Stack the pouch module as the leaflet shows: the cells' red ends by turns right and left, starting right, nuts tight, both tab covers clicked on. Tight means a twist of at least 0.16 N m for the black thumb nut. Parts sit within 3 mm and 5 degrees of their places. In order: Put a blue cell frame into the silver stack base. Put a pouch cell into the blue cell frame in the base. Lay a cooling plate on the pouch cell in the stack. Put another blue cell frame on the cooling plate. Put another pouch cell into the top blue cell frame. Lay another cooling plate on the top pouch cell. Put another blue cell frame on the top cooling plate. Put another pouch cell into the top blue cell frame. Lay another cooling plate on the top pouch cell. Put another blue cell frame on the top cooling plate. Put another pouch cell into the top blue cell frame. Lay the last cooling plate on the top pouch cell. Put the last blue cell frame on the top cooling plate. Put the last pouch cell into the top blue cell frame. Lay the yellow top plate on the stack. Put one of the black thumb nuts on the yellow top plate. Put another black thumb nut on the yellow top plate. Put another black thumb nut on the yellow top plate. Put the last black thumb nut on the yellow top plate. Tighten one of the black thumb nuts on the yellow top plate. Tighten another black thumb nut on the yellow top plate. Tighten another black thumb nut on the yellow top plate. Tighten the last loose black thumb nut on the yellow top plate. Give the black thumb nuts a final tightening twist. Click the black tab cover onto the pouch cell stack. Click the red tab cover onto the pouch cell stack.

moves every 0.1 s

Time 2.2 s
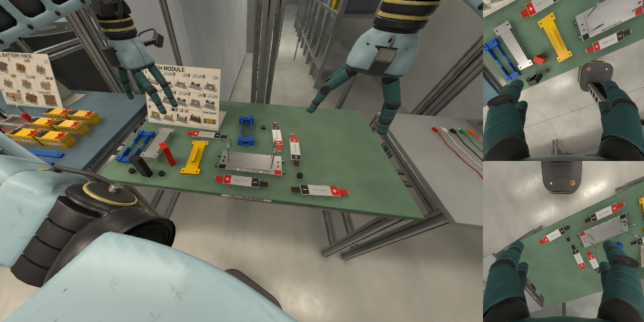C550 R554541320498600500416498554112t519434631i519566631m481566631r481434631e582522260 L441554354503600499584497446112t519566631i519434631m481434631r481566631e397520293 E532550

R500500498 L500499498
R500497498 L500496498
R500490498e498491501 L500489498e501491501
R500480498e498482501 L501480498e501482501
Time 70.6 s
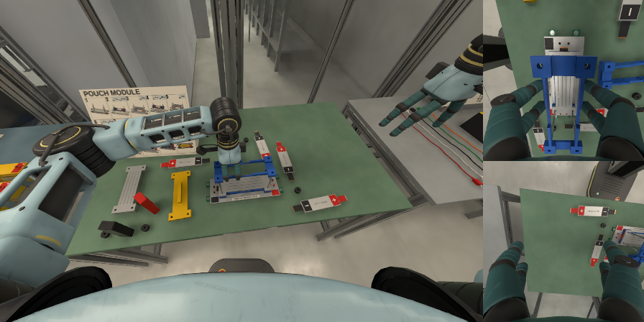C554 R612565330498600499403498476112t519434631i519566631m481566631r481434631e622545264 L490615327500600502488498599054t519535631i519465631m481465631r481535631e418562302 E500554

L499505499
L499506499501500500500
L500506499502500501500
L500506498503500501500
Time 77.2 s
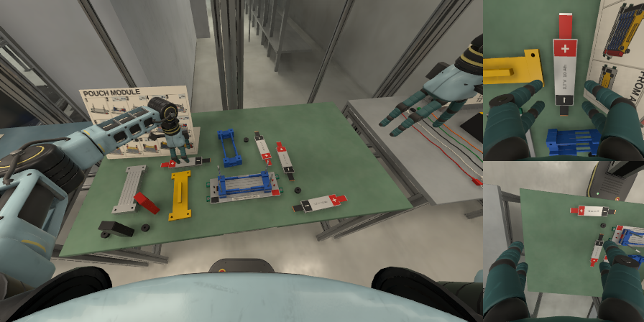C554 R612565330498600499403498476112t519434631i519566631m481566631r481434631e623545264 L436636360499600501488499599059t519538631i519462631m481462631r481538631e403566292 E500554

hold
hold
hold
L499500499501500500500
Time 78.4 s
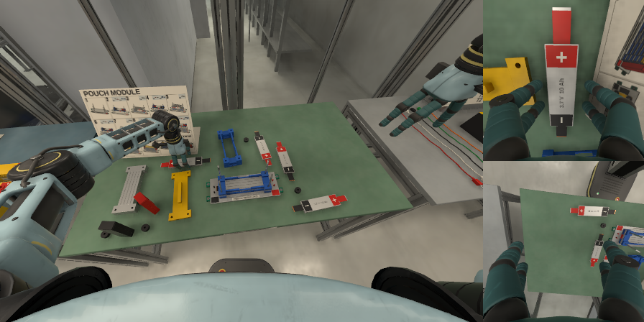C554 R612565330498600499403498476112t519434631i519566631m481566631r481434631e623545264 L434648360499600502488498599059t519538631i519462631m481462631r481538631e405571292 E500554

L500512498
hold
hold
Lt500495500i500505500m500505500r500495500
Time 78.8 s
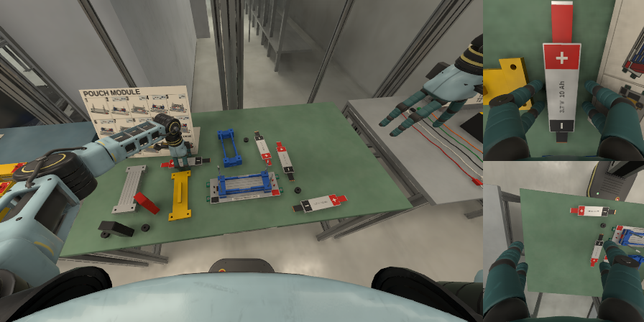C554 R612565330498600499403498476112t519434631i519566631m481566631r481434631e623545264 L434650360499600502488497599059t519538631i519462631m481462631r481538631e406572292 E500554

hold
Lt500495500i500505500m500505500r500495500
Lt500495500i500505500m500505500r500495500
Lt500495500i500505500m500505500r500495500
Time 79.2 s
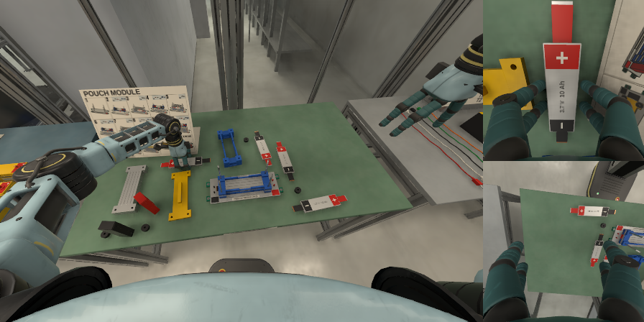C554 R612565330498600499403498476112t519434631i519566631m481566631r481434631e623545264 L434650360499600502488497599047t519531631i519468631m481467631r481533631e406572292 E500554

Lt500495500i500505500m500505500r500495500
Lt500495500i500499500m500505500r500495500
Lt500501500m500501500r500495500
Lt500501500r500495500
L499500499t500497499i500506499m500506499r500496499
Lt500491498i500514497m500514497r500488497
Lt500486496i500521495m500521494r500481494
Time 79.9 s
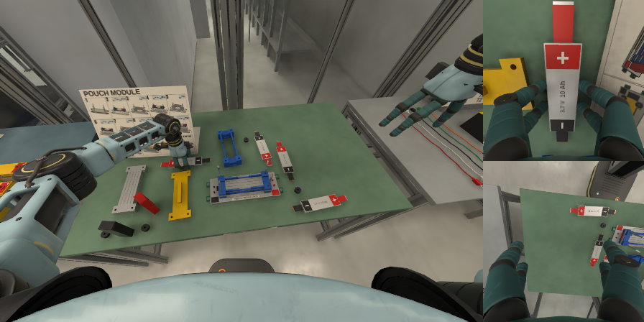C554 R612565330498600499403498476112t519434631i519566631m481566631r481434631e623545264 L434650360499600503488497599041t519528631i519470631m481470631r481527631e406572292 E500554

Lt500486497i500521495m500522494r500479494
L500495499t500487497r500480494
L500487498
L504474496e493487501
L509461493
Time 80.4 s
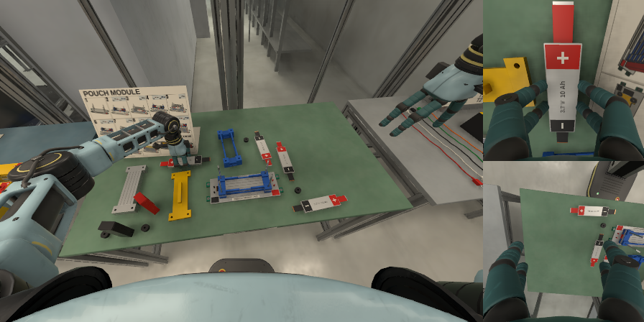C554 R612565330498600499403498476112t519434631i519566631m481566631r481434631e623545263 L434647359499600503488497599040t519527630i519470631m481470631r481527631e404570292 E500554

L516457489
L520461487
L526466486
L531468486
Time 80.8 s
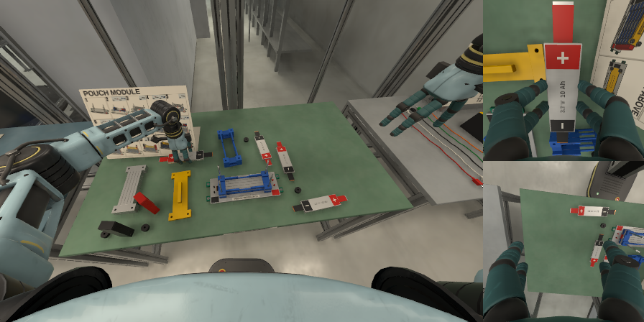C554 R612565330498600499403498476112t519434631i519566631m481566631r481434631e623545264 L440634356499600503488497599040t519527630i519470631m481470631r481527631e401565292 E500554

L535469486
L534470486
L532472486
L529473485
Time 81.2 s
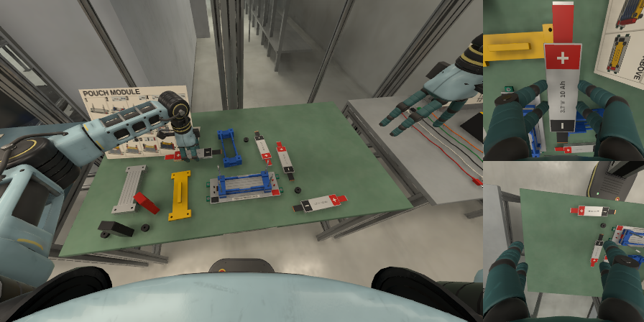C554 R612565330498600499403498476112t519434631i519566631m481566631r481434631e622545264 L451625352499600503488497599040t519527630i519470631m481470631r481527631e403562293 E500554

L528473485
L528474485
L528474485
L530475485
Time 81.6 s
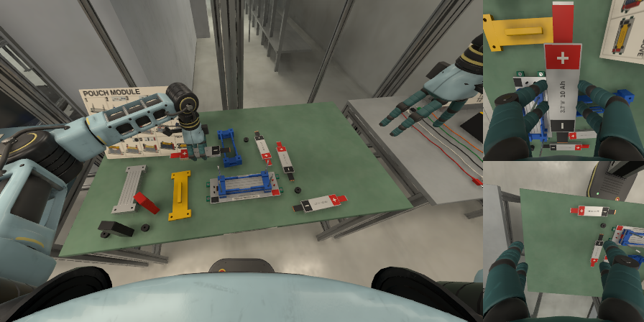C554 R612565330498600499403498476112t519434631i519566631m481566631r481434631e623545264 L461616348499600503488497599040t519527630i519470631m481470631r481527631e405560295 E500554

L531478484
L533484483
L535490483
L536495482
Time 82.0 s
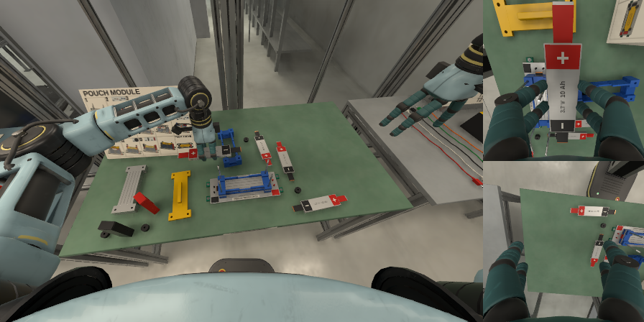C554 R612565330498600499403498476112t519434631i519566631m481566631r481434631e622545264 L471611343499600503488497599040t519527630i519470631m481470631r481527631e410558299 E500554

L536497482
L536498482
L536499481
L537499481
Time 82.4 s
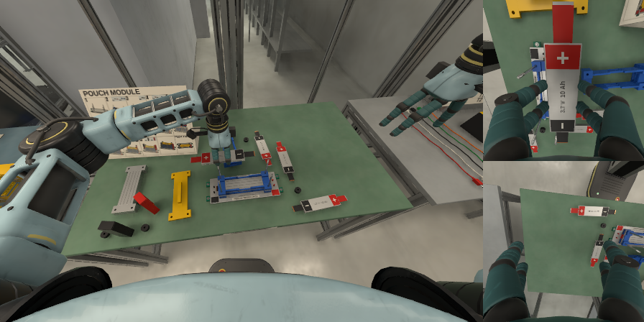C554 R612565330498600499403498476112t519434631i519566631m481566631r481434631e622545264 L484610337498600503488497599040t519527630i519470631m481470631r481527631e417559302 E500554

L537500481
L536500481
L532507483
L526518485
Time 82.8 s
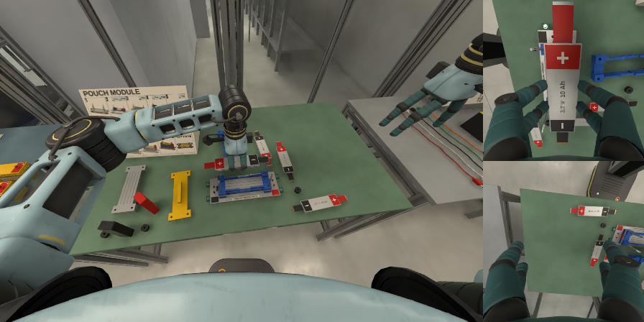C554 R612565330498600499403498476112t519434631i519566631m481566631r481434631e622545264 L496611331498600503488497599040t519527630i519470631m481470631r481527631e425560304 E500554

L518534489
L511550492
L506555495
L502551497
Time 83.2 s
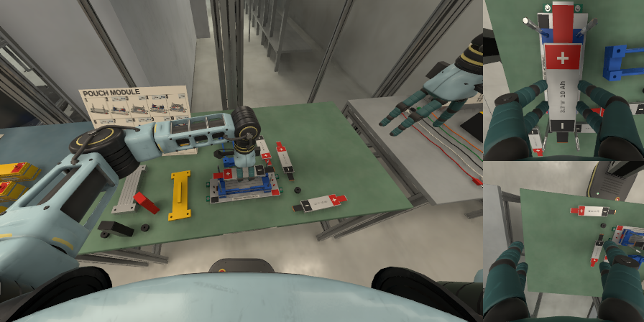C554 R612565330498600499403498476112t519434631i519566631m481566631r481434631e622545264 L501625329498600502488498599040t519527630i519470631m481470631r481527631e430566304 E500554

L500537498
hold
L499508499
hold
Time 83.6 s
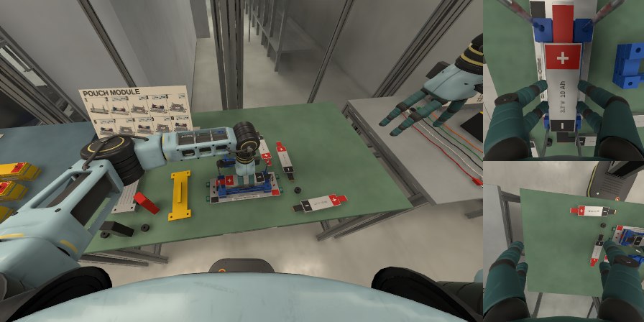C554 R612565330498600499403498476112t519434631i519566631m481566631r481434631e622545264 L501634329499600502488498599040t519527630i519470631m481470631r481527631e431570302 E500554

L499500499
hold
hold
L499500499
L498501499
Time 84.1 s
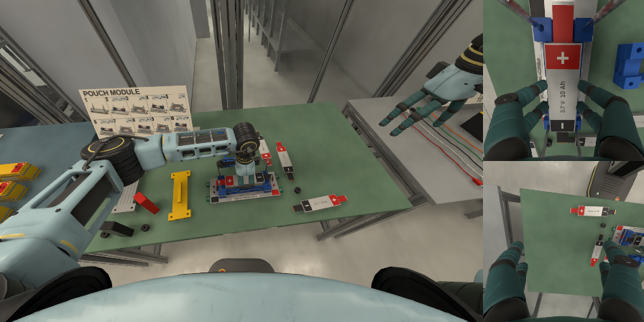C554 R612565330498600499403498476112t519434631i519566631m481566631r481434631e622545264 L501635329499600502488497599040t519527630i519470631m481470631r481527631e431570302 E500554

L497503499
L497504499
L498505499
L498505498
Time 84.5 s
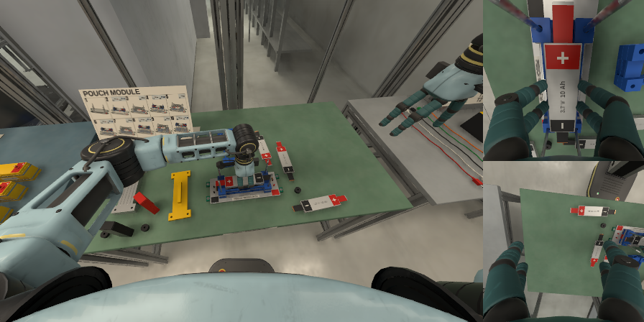C554 R612565330498600499403498476112t519434631i519566631m481566631r481434631e622545264 L501636329499600502488497599040t519527630i519470631m481470631r481527631e431571302 E500554

L499505498
L499505498501500500500
L499505498
L499504499
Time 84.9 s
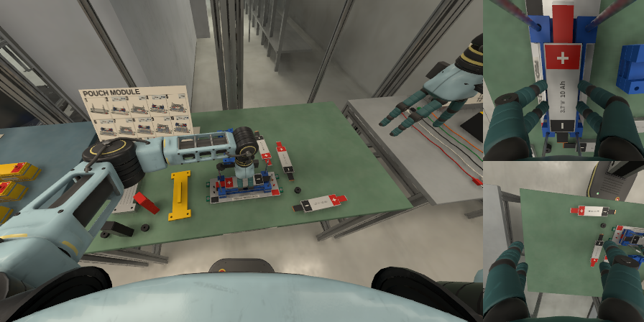C554 R612565330498600499403498476112t519434631i519566631m481566631r481434631e622545264 L501638328499600503488497599040t519527630i519470631m481470631r481527631e431572302 E500554

L499502499
L499499499
hold
hold
hold
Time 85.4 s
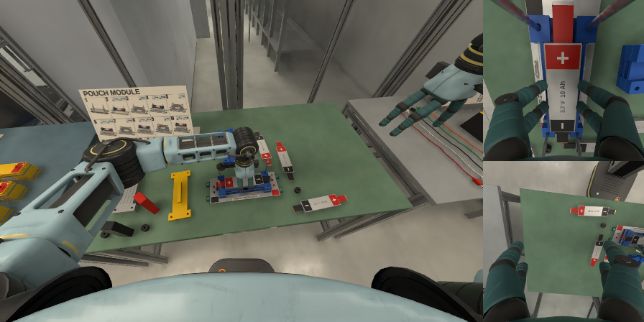C554 R612565330498600499403498476112t519434631i519566631m481566631r481434631e622545264 L501638328499600503488497599040t519527630i519470631m481470631r481527631e431572302 E500554

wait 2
Lt500491498i500514497m500515497r500486497
Lt500497499i500504499m500504499r500496499
Lt500501500i500499500m500499500r500501500
Lt500503500i500497500m500497500r500503500
Lt500506500i500495500m500495500r500506500
Lt500509500i500493500m500493500r500509500
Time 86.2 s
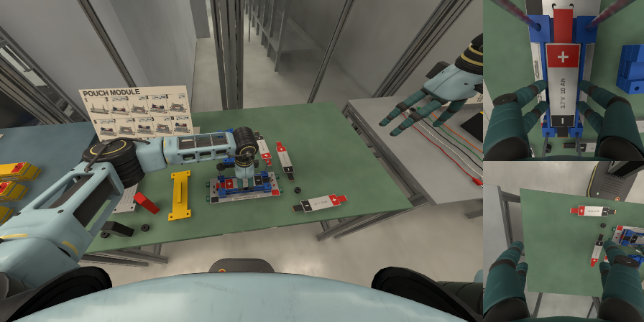C554 R612565330498600499403498476112t519434631i519566631m481566631r481434631e622545264 L501638328499600503488497599047t519530631i519467631m481467631r481530631e431572302 E500554

Lt500506500m500496500r500507500
Li500498500r500504500
Lr500501500
hold
hold
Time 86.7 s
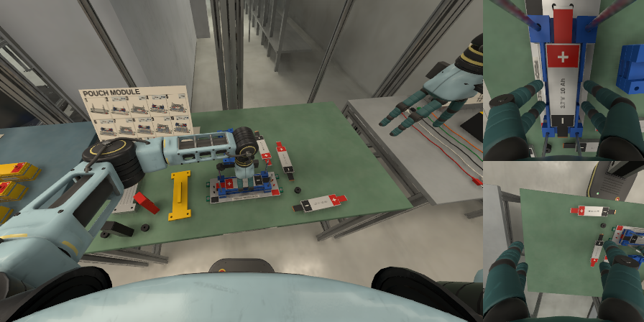C554 R612565330498600499403498476112t519434631i519566631m481566631r481434631e622545264 L501638329499600503488497599057t519536631i519463631m481463631r481536631e431572302 E500554

L497486498500501500500
L494470497500502500500t500506500i500495500m500494500r500506500
L487450498500504500500
L479438499500507500500i500495500
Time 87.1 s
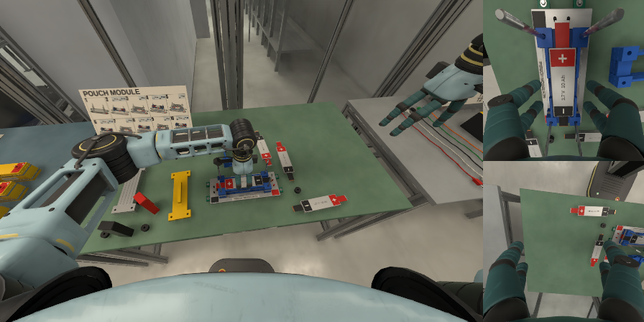C554 R612565330498600499403498476112t519434631i519566631m481566631r481434631e622545264 L499628328499600503491496599066t519541631i519459631m481459631r481541631e428568303 E500554

L472436501499511500500
L467443501499513500500
L464460502499514501500
L462476502499515501500
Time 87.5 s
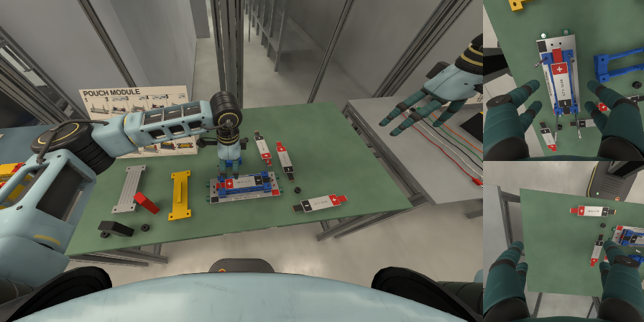C554 R612565330498600499403498476112t519434631i519566631m481566631r481434631e622545264 L489611329500600504505496600068t519542631i519458631m481458631r481542631e419560302 E500554

L460488502499516501500
L458495501500516500500
L456498501500517500500
L454501500500517500500
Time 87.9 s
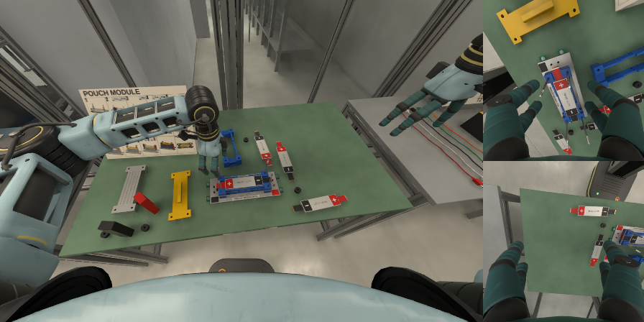C554 R612565330498600499403498476112t519434631i519566631m481566631r481434631e622545264 L475609330501600504523496597068t519542631i519458631m481458631r481542631e408558298 E500554

L454504501500517501500
L455506501500516501500
L457509501500515501500
L458510501499515500500
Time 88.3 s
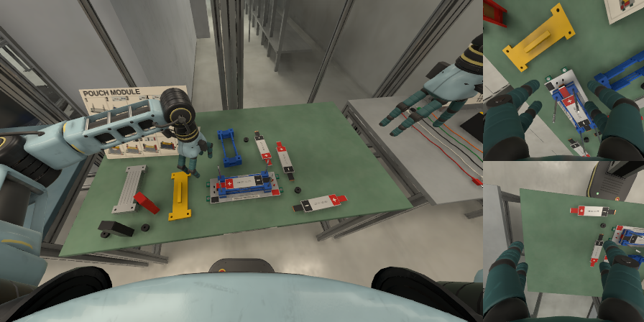C554 R612565330498600499403498476112t519434631i519566631m481566631r481434631e623545264 L461612331501600503541497591068t519542631i519458631m481458631r481542631e398558291 E500554

L458512501499516500500
L457514501500517500500
L456513501500517501500
L456511502500516501500
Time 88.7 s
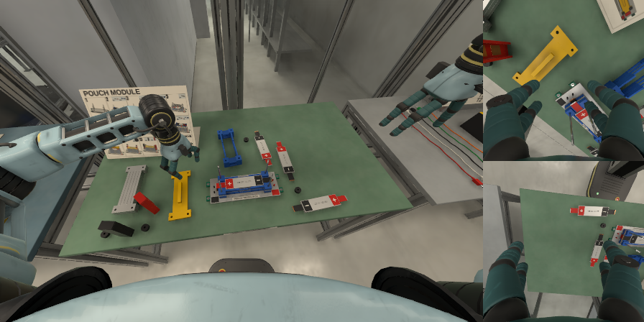C554 R612565330498600499403498476112t519434631i519566631m481566631r481434631e623545264 L448616332501600503557497582068t519542631i519458631m481458631r481542631e390558283 E500554

L459509501500515501500
L461509501500515500500
L460511500500516500500
L458512500500516500500
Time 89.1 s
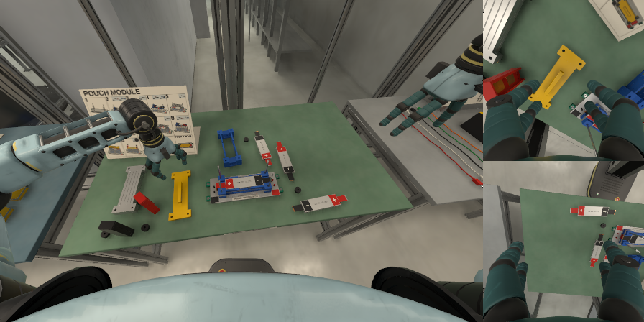C554 R612565330498600499403498476112t519434631i519566631m481566631r481434631e623545264 L435619333502600502571497571068t519542631i519458631m481458631r481542631e384558276 E500554

L455513499501516500500
L454512499501516500500
L456511501501516501500
L458510503500516501500
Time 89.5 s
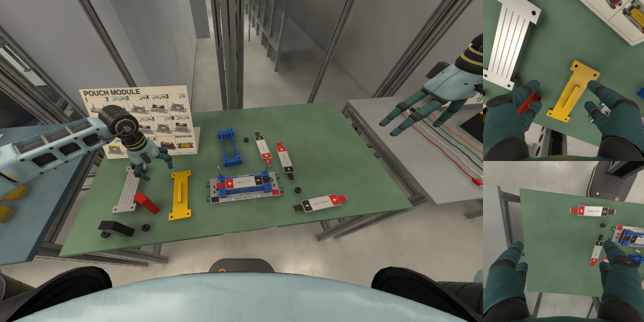C554 R612565331498600499403498476112t519434631i519566631m481566631r481434631e623545264 L421623334502600502583497556068t519542631i519458631m481458631r481542631e380557269 E500554

L460511503500516501500
L459511502500516500500
L457512501500516500500
L455512500500516500500
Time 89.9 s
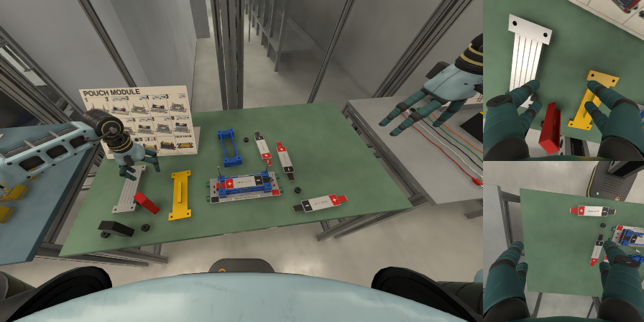C554 R612565331498600499403498476112t519434631i519566631m481566631r481434631e623545264 L408627335503600501591497540068t519542631i519458631m481458631r481542631e378557264 E500554

L456511500501516501500
L457510501501516501500
L459510503501516501500
L460511503500515500500
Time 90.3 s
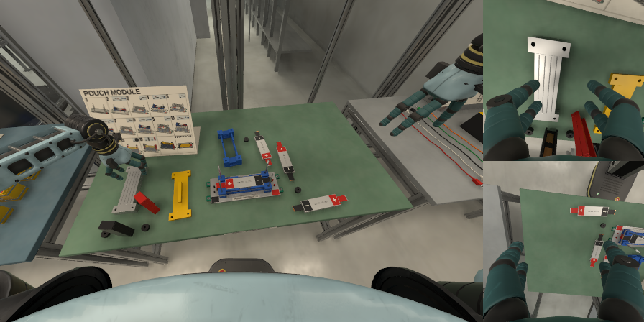C554 R612565331498600499403498476112t519434631i519566631m481566631r481434631e623545264 L394631336503600501597497523068t519542631i519458631m481458631r481542631e377557262 E500554

L466516502500513500500
L473519500500510501500
L483515499
L491508499501503501500
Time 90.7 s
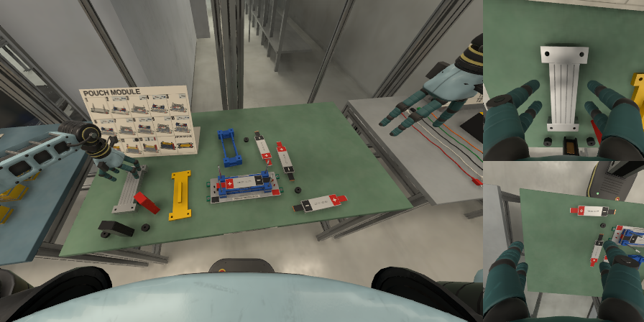C554 R612565331498600499403498476112t519434631i519566631m481566631r481434631e623545264 L386636336503600500599497512068t519542631i519458631m481458631r481542631e377558262 E500554

L497502499
hold
hold
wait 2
L501500499
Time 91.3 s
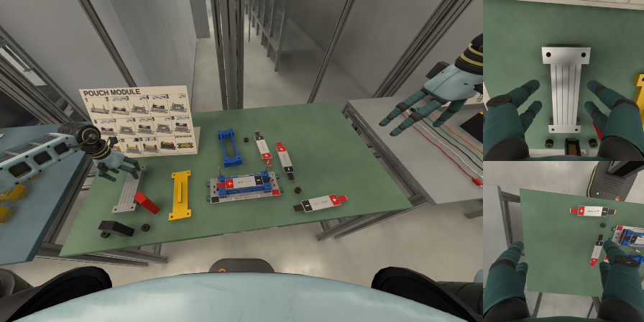C554 R612565331498600499403498476112t519434631i519566631m481566631r481434631e623545264 L385637336502600501599498512068t519542631i519458631m481458631r481542631e377558262 E500554

L502499500
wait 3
L500500499
hold
L500501499
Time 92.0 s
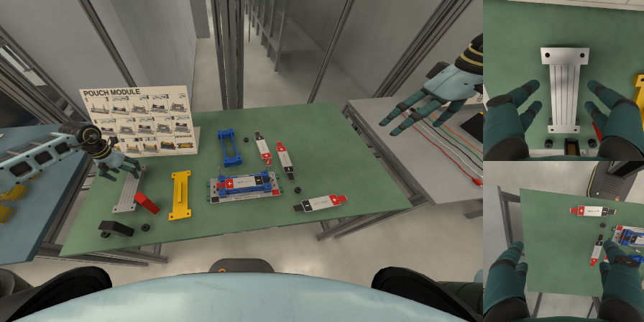C554 R612565331498600499403498476112t519434631i519566631m481566631r481434631e623545264 L386637336502600501599498512068t519542631i519458631m481458631r481542631e377558262 E500554

L501507499e502500506
L501514500
L501520500
L501523499
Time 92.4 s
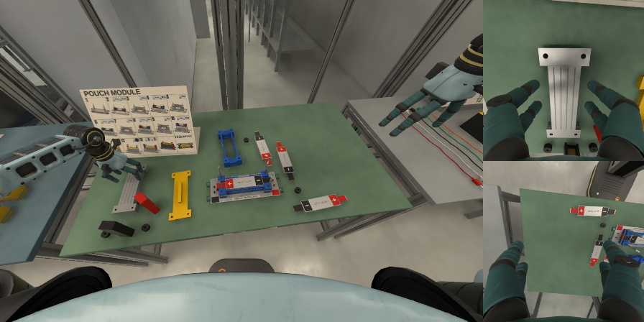C554 R612565331498600499403498476112t519434631i519566631m481566631r481434631e623545264 L386641337502600501599497512068t519542631i519458631m481458631r481542631e378559263 E500554

L501522498500500500500
L501518498
L500511498
L500505499
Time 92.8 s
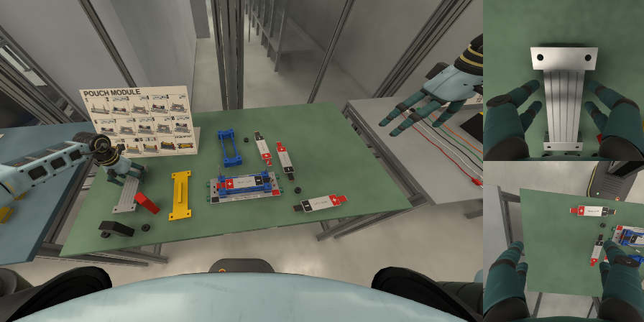C554 R612565331498600499403498476112t519434631i519566631m481566631r481434631e623545264 L386647336503600501599497512068t519542631i519458631m481458631r481542631e379561265 E500554

hold
Lt500494500i500505500m500505500r500495500
hold
Lt500494500i500505500m500505500r500495500
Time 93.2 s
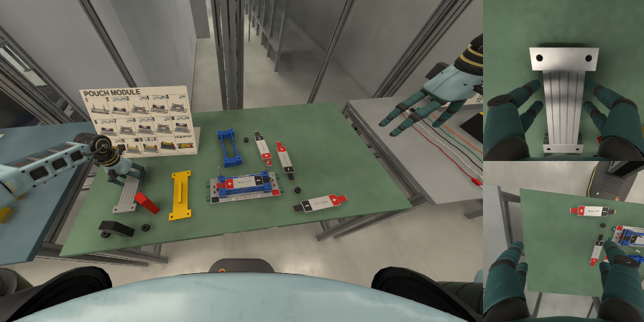C554 R612565331498600499403498476112t519434631i519566631m481566631r481434631e623545264 L386648336502600501599497512061t519538631i519460631m481461631r481539631e379561265 E500554

Lt500495500i500505500m500505500r500495500
Lt500495500i500505500m500505500r500495500
Lt500500501i500505500m500505500r500495500
Li500501500m500501500r500495500
Lt500497500i500504500m500504500
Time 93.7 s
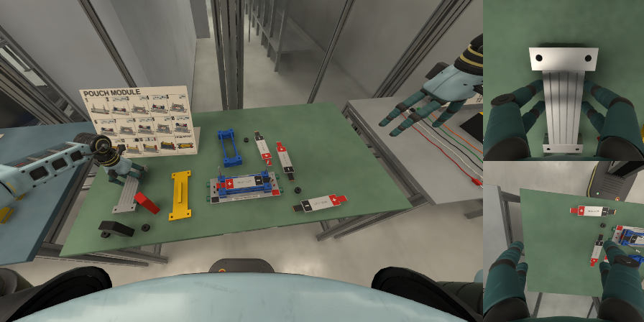C554 R612565331498600499403498476112t519434631i519566631m481566631r481434631e623545264 L386648336503600501599497512053t519534631i519465631m481465631r481534631e379561265 E500554

Lt500491498i500512498m500512498r500488498
Lt500486497i500520496m500520496r500480496
Lt500486497i500521495m500521495r500479495
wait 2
L500489499
L501477499
L501457499
